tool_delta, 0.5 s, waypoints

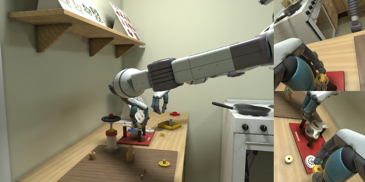R 157 313 1487, 0 100 0, -86 0 -51, 17, tips 22 39 153, 33 77 154, 9 75 154. L 13 342 1252, 0 100 0, -96 0 -27, 16, tips 21 -38 153, 34 -75 155, 9 -73 154. Base. Camera 457, 0 12 99, 100 1 0

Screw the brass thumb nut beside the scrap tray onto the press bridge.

R501500499500500500486t501513497i500493498m500495498 L503500500500501499504t500501500i500499500m500498500 B500500500
